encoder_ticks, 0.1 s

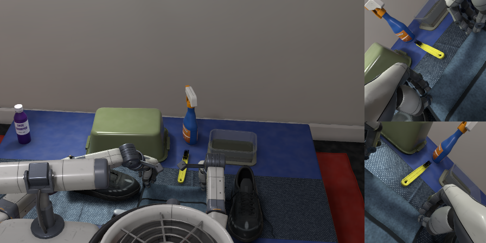R joints 44 54 -20 78 61 -74 -5, 537 -378 42, 0 0 -100, 99 13 0, 0, tips 17 40 123, 21 55 126, 4 54 125, -13 48 122, -28 50 109. L joints 87 -17 -91 46 62 -61 46, 538 -189 40, 0 0 -100, -91 40 0, 4, tips 15 -38 123, 21 -55 125, 4 -59 123, -13 -54 122, -28 -56 109. Torso joints 58. Camera -822 -350 1277, 82 3 -58, 6 -100 2
2553,2663,1817,2941,2738,1203,1995,0,17,40,123,21,55,126,4,54,125,-13,48,122,-28,50,109,3042,1860,1014,2576,2756,1358,2576,4,15,-38,123,21,-55,125,4,-59,123,-13,-54,122,-28,-56,109,58

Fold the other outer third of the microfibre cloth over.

2553,2663,1817,2941,2738,1203,1995,0,17,51,120,20,46,122,5,51,123,-13,48,122,-28,50,109,3042,1860,1014,2577,2756,1357,2576,0,17,-50,119,20,-45,122,4,-58,123,-13,-54,122,-28,-55,109,58
